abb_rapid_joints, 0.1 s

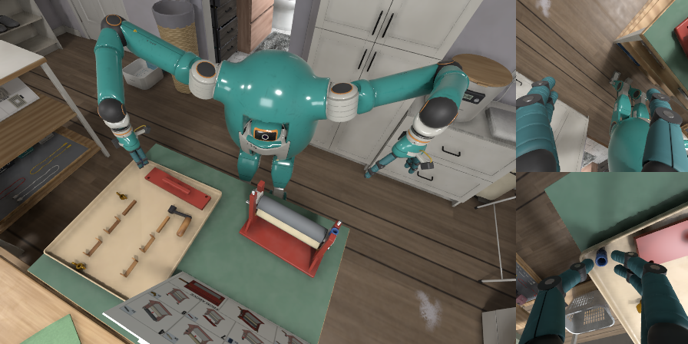R joints 98 125 -93 131 98 -69 -29, 299 -447 38, 0 0 -100, 57 82 0, 27, tips 0 -21 146, 12 21 148, -12 25 147. L joints 113 137 -73 136 -62 98 -38, 240 420 182, 0 0 -100, 42 -91 0, 126, tips 0 75 145, 12 -74 147, -12 -74 147. Torso joints 427. Base. Camera 777 82 782, -58 -9 -81, -21 98 5
T_ROB_R: MoveAbsJ [97.6,125.1,-92.6,131.2,98.2,-69.4,-29.5], vmax, fine, tool0;
T_ROB_R: g_MoveTo 26.7;
T_ROB_R: Set_thumb [0.0,-20.6,146.3];
T_ROB_R: Set_index [11.5,21.0,147.7];
T_ROB_R: Set_middle [-11.5,25.4,146.7];
T_ROB_L: MoveAbsJ [113.4,136.9,-73.4,136.0,-61.8,97.8,-38.2], vmax, fine, tool0;
T_ROB_L: g_MoveTo 126.1;
T_ROB_L: Set_thumb [0.0,75.1,145.4];
T_ROB_L: Set_index [11.5,-74.1,146.5];
T_ROB_L: Set_middle [-11.5,-74.1,146.5];
Set_torso [426.5];
Set_base [0.0,0.0,0.0];

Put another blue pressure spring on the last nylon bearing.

T_ROB_R: g_MoveTo 23.0;
T_ROB_R: Set_thumb [0.0,-14.6,145.3];
T_ROB_R: Set_index [11.5,18.0,147.7];
T_ROB_R: Set_middle [-11.5,31.4,146.7];
